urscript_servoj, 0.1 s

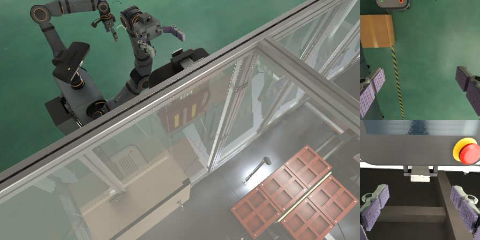R joints 120 4 63 -85 -78 -5, 329 -473 2004, 1 -98 18, 100 1 -2, 95. L joints 4 146 109 146 -78 11, 402 338 1446, 0 0 -100, 0 100 0, 106. Torso joints 944. Camera 51 -923 2480, 28 41 -87, 81 -59 -1
servoj([2.0962, 0.0693, 1.1075, -1.4854, -1.3604, -0.0838]) # right
rq_move(26) # right
servoj([0.0776, 2.5566, 1.9079, 2.5440, -1.3672, 0.1883]) # left
rq_move(0) # left
set_torso([0.944])

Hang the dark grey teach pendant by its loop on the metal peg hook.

servoj([2.0965, -0.0129, 1.1083, -1.5617, -1.3993, -0.0819]) # right
servoj([0.0778, 2.5582, 1.9080, 2.5463, -1.3667, 0.1878]) # left
